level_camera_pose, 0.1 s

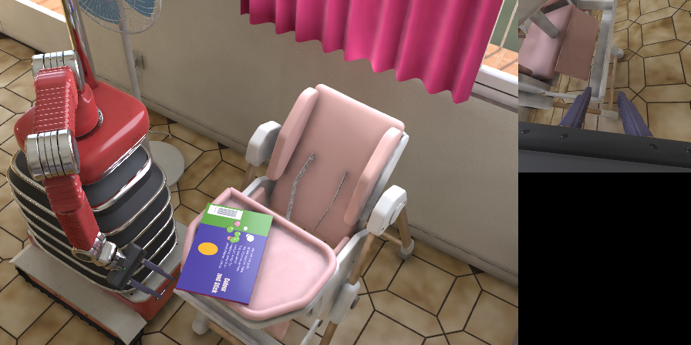R -280 1594 957, 69 73 -4, -53 46 -71, 52. Camera 2092, 1 75 67, 100 -1 0
R430899489569573496447546429052

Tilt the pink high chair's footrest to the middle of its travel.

R430900489568573496446546429052
